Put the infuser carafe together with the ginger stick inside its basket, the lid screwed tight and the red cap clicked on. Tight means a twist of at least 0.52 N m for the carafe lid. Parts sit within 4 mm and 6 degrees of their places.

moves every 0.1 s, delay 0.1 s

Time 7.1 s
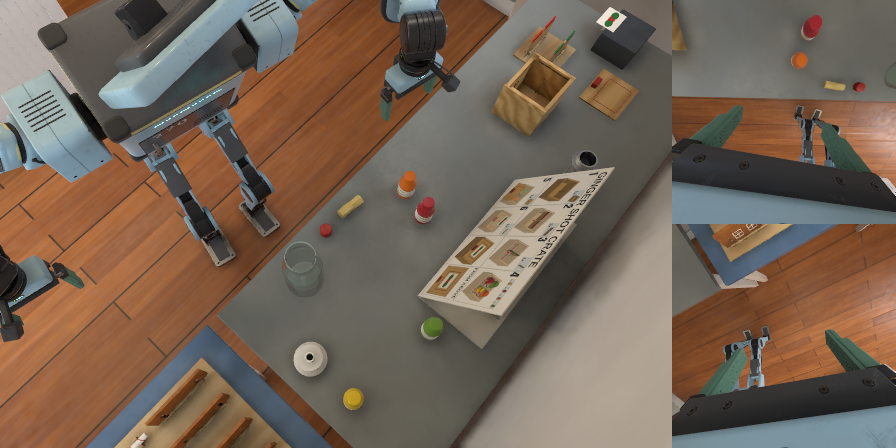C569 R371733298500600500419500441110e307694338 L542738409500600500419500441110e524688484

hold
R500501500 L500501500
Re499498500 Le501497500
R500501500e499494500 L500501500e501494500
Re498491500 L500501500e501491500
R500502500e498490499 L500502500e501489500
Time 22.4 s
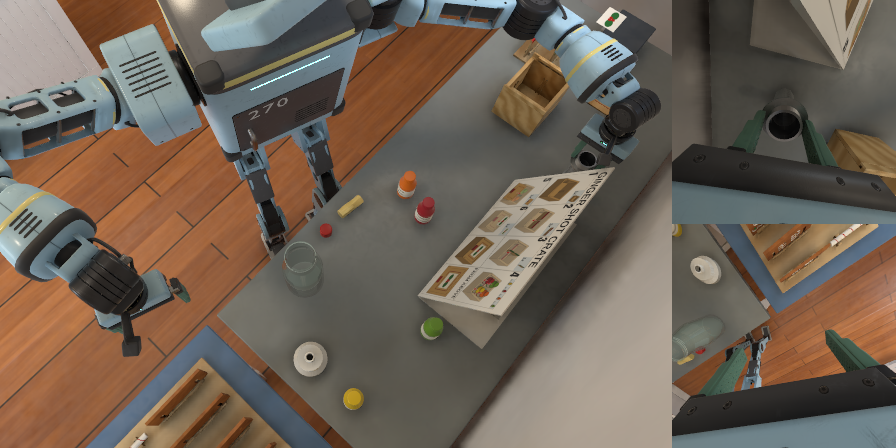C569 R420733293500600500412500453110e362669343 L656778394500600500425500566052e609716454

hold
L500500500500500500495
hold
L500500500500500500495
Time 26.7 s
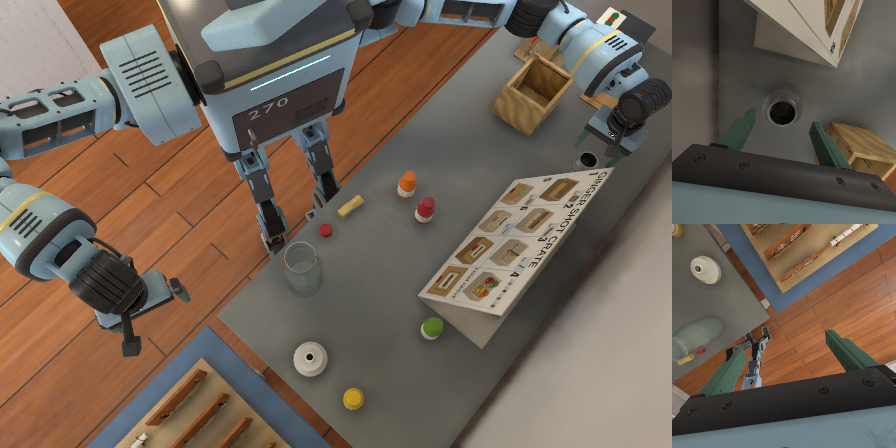C569 R420733293500600500412500453110e362669343 L657771394500600500425500566075e609715454

L501516500
L501511500
L500506500
hold
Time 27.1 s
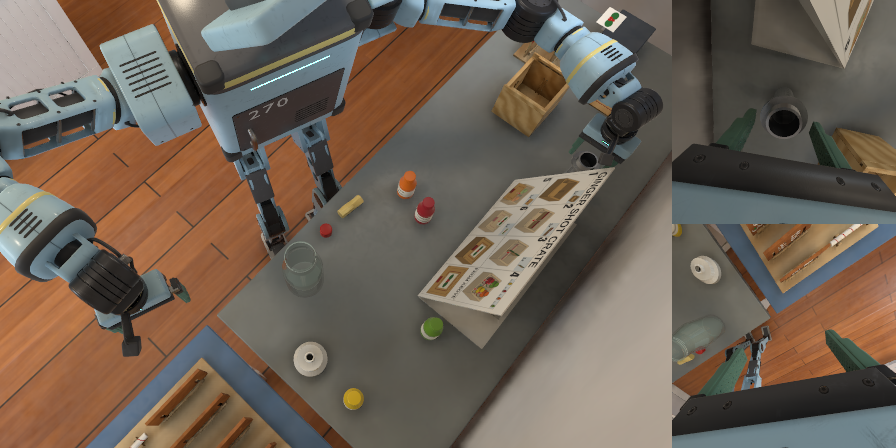C569 R420733293500600500412500453110e362669343 L657778394500600500425500567075e608718453

hold
hold
L500501500
L500502500500500500460
L500501500500500500460
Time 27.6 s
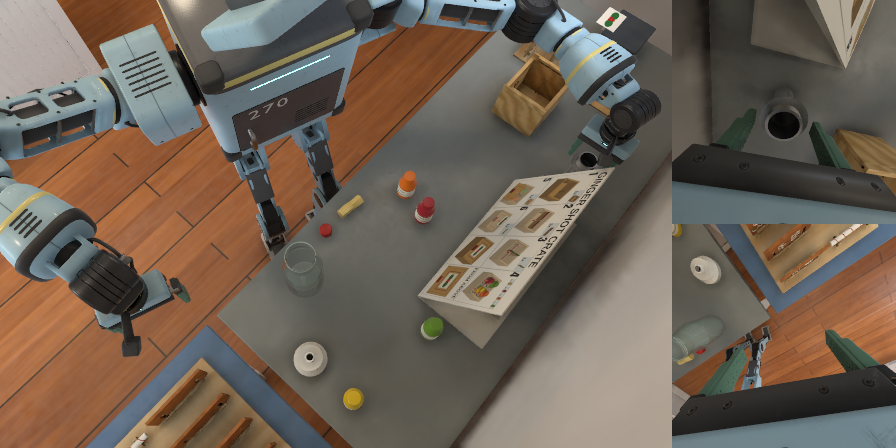C569 R420733293500600500412500453110e362669343 L657779394501600500425500566075e608718454

L500500500500500500460
L500500500500500500460
L500500500500500500460
L500500500500500500490
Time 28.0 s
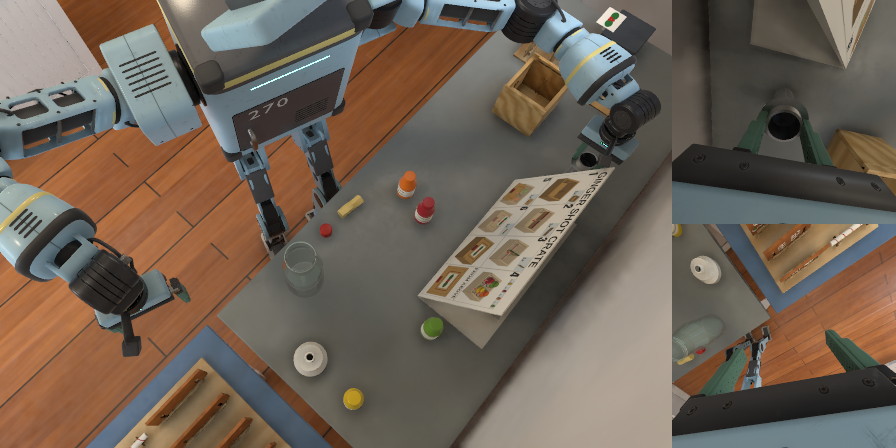C569 R420733293500600500412500453110e362669343 L657779394500600500425500566045e608718453

L500500500500500500490
L500500500500500500490
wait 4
L500499500
L500498500
L500497500
L500496500
L500496500
L500497500
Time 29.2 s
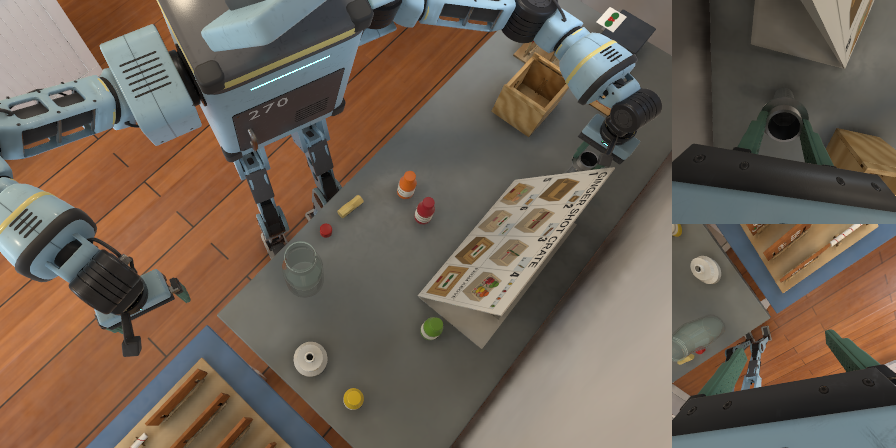C569 R420733293500600500412500453110e362669343 L657778394500600500425500566045e608718454

L500498500
hold
hold
hold
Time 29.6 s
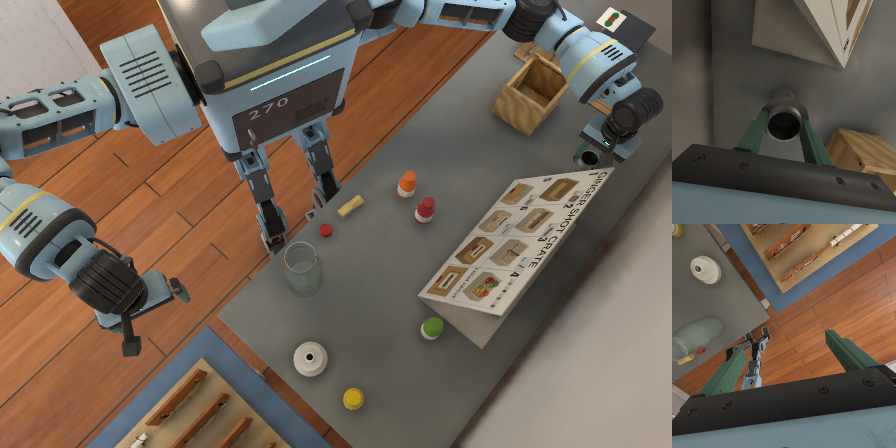C569 R420733293500600500412500453110e362669343 L657777394500600500425500566045e608718454

hold
L500498501
L500496501
L500493500
L500491500
L500489500
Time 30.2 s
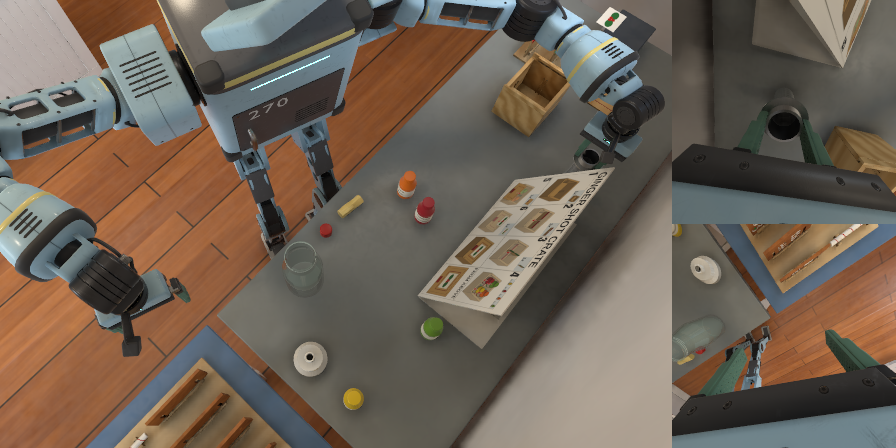C569 R420733293500600500412500453110e362669343 L657775394500600500425500566045e609717454

L499487500
L499485499e501492500
L500484499
L500485500
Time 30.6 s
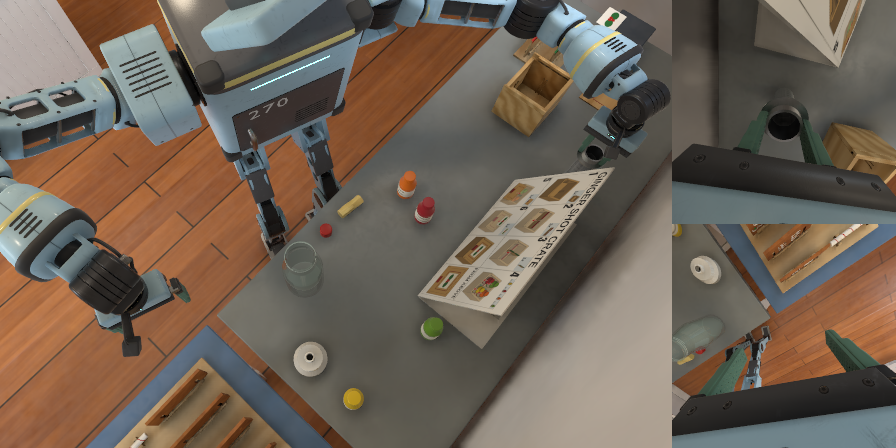C569 R420733293500600500412500453110e362669343 L657770394501600500425500566045e609715454

L500487500
L500489500
L500492500
hold
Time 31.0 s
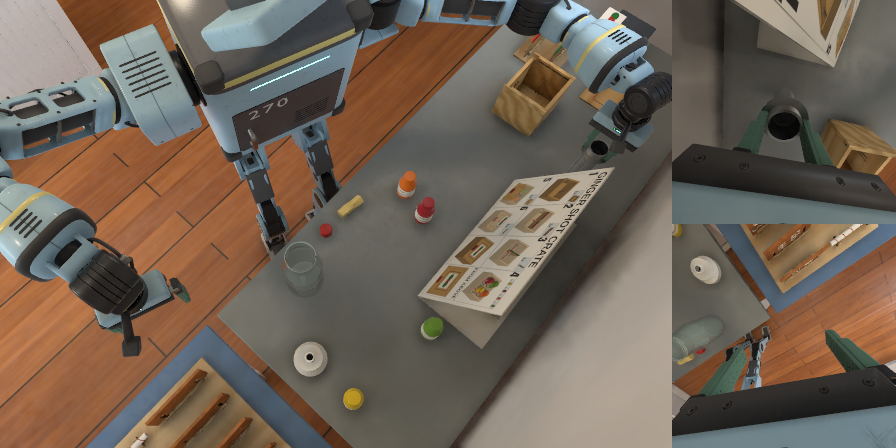C569 R420733293500600500412500453110e362669343 L657764394500600500425500566045e609713454

hold
L500500500
hold
L500498500
L498493501
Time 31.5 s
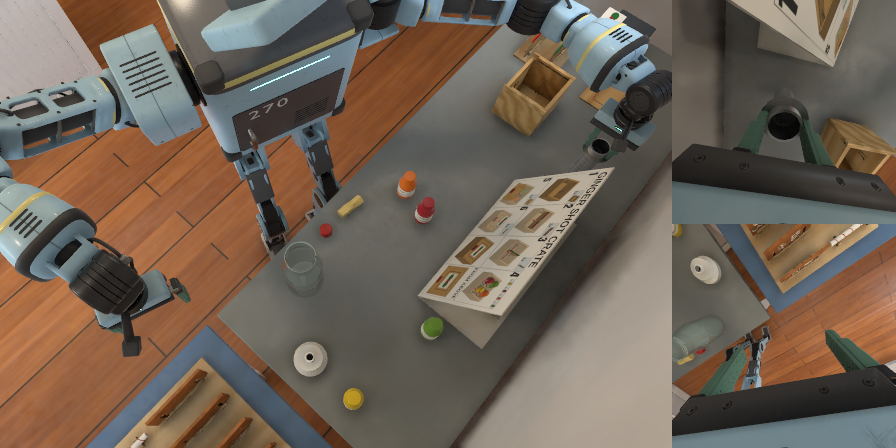C569 R420733293500600500412500453110e362669343 L657763394500600500425500566045e609713454

L496488503
L494481506
L491476507
L484475506
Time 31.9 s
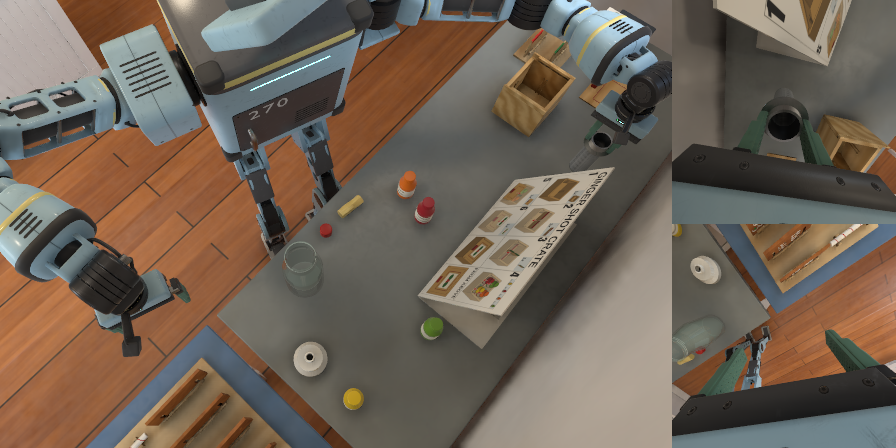C569 R420733293500600500412500453110e362669343 L655757396501600500425500566045e609711456

L478477505500501501500
L475478504
L474479504
L473480503
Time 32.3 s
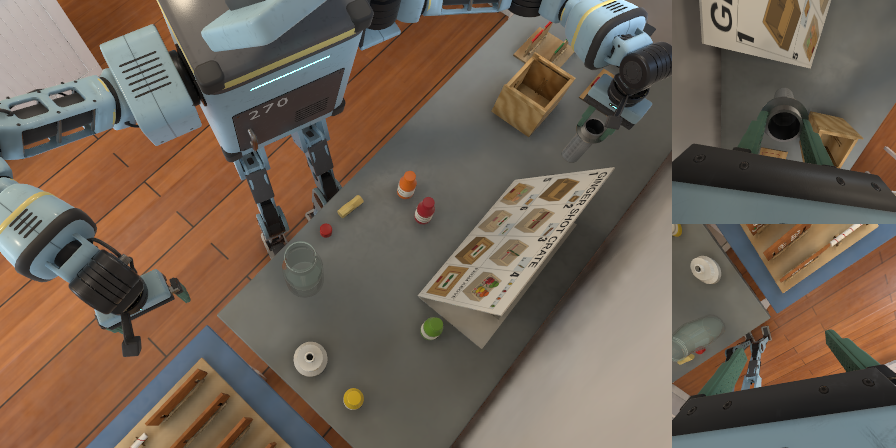C569 R420733293500600500412500453110e362669343 L645746398500600500426500567045e609709463

L472482502
L471483499
L470485497
L470487495
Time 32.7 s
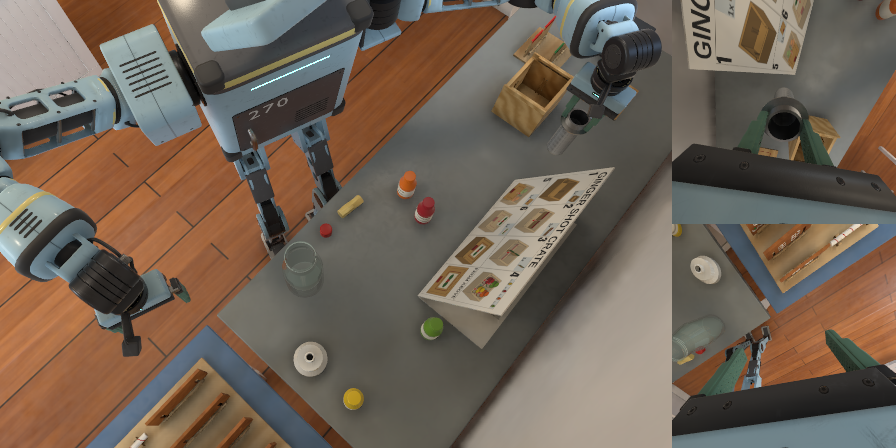C569 R420733293500600500412500453110e362669343 L633739398500600500426500567045e608707467

L470489493e500495500
L470492490
L470493488
L469494486
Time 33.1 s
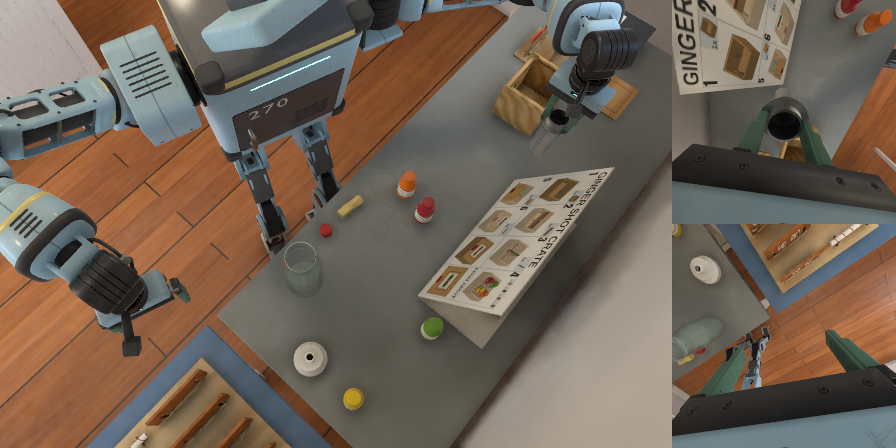C569 R420733293500600500412500453110e362669343 L620734395500600500426500567045e608706467

L470495486
L470496486
L470496486
L469496486
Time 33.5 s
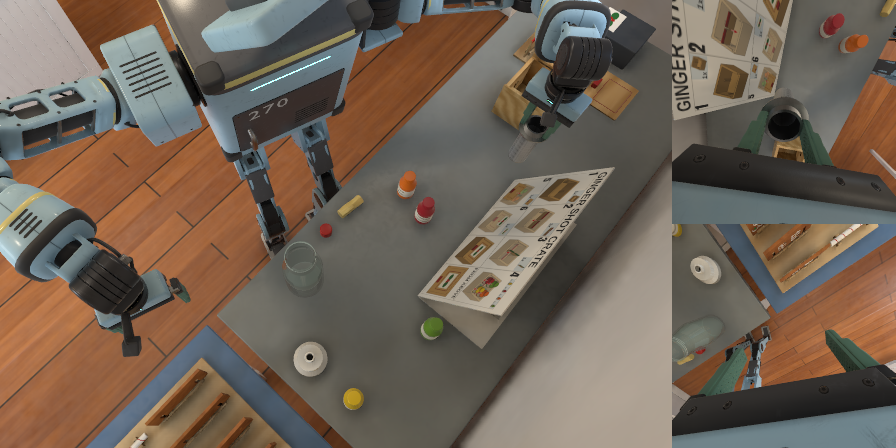C569 R420733293500600500412500453110e362669343 L606732389500600500426500567045e609705461

L470495486
L470495486
L469495486e499490482
L470495487e498486483
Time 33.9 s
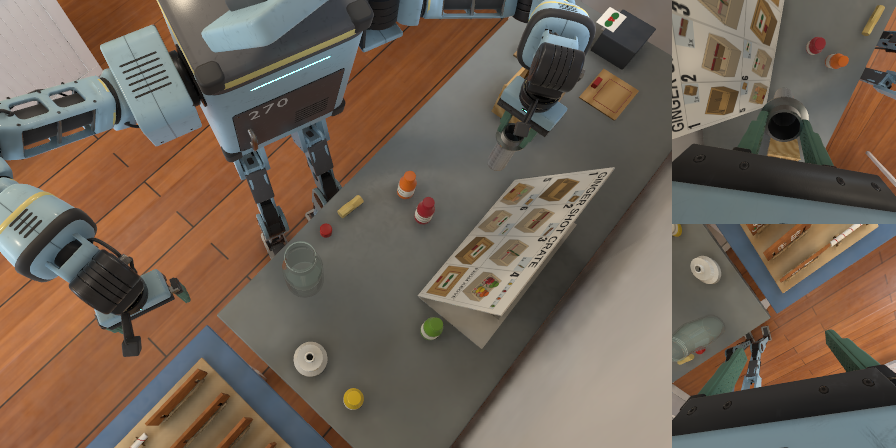C569 R420733293500600500412500453110e362669343 L593730383500600500426500567045e609705453

L470495487e498486484
L470497487e498488483
L470497487e497490479
L470496486e496493477
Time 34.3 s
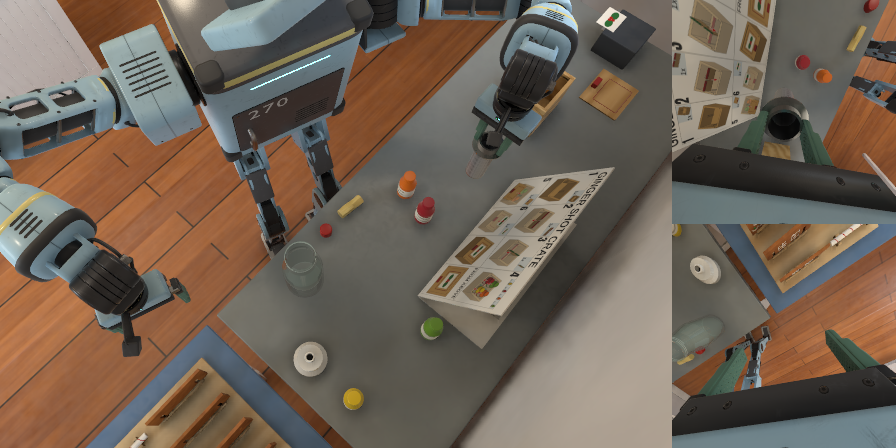C569 R420733293500600500412500453110e362669343 L580729377500600500426500567045e608699446

L470496486e495493476
L469497485e493487476
L469498485e492485477
L470497485
